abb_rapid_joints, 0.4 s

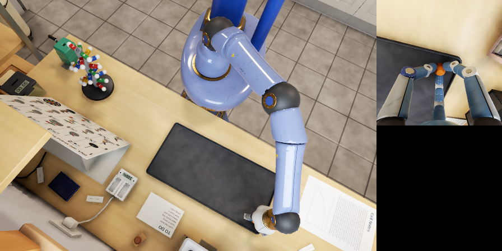R joints -43 70 -26 56 29 60 46, 583 321 26, 0 0 -100, 89 -46 0, 15, tips 0 -14 146, 15 8 146, -14 8 146. Torso joints 549. Base. Camera 677 28 961, -38 -5 -92, -28 96 6
MoveAbsJ [-43.3,69.8,-26.1,56.4,28.7,59.6,45.6], vmax, fine, tool0;
g_MoveTo 15.4;
Set_thumb [0.0,-14.1,146.1];
Set_index [14.5,8.4,146.4];
Set_middle [-14.0,8.0,146.1];
Set_torso [549.2];
Set_base [0.0,0.0,0.0];

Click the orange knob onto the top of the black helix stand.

MoveAbsJ [-43.6,68.3,-26.3,57.4,28.4,60.1,45.5], vmax, fine, tool0;
g_MoveTo 0.3;
Set_thumb [0.0,5.7,134.3];
Set_index [-11.5,-6.6,128.4];
Set_middle [12.0,-6.9,128.2];
Set_base [0.1,0.1,0.0];
